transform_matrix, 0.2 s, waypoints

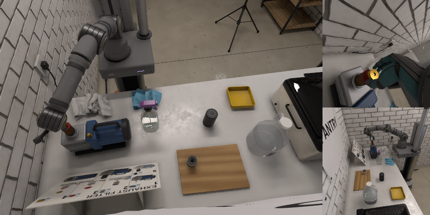R 490 -220 229, 0 0 -100, -87 -50 0, 32, tips 13 17 105, 18 61 106, 3 61 106. Base. Camera 879 139 923, -51 6 -86, 14 99 -2
matrix: 0.498 -0.867 0.001 0.490 -0.867 -0.498 -0.001 -0.220 0.002 0.000 -1.000 0.229; gripper: 0.032; thumb: 0.013 0.017 0.105; index: 0.018 0.061 0.106; middle: 0.003 0.061 0.106
base: 0.000 0.000 0.000

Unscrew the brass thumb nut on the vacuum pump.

matrix: 0.483 -0.876 -0.004 0.489 -0.876 -0.483 0.000 -0.220 -0.002 0.003 -1.000 0.229; gripper: 0.023; thumb: 0.013 0.022 0.105; index: 0.018 0.055 0.106; middle: 0.003 0.056 0.106
